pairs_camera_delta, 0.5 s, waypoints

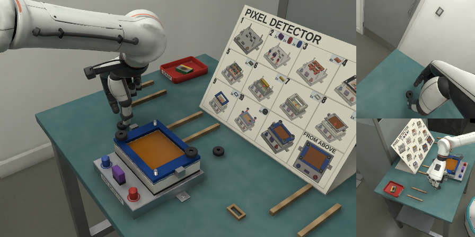R -149 -14 976, 2 81 59, -50 -50 70, 24, tips 21 35 177, 22 99 178, 9 62 105, -14 57 94, -30 55 85. Base. Camera 611, -2 -81 -59

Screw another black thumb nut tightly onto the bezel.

position x=+1 y=+22 z=+15 rotation rx=-0.1 ry=-0.1 rz=+0.0 thumb thumb_x=+0 thumb_y=+0 thumb_z=+0 index index_x=+0 index_y=-1 index_z=+0 middle middle_x=+0 middle_y=+0 middle_z=+0 ring ring_x=+0 ring_y=+0 ring_z=+0 little little_x=+0 little_y=+0 little_z=+0 | base forward=+0 left=+0 turn_left=+0.0
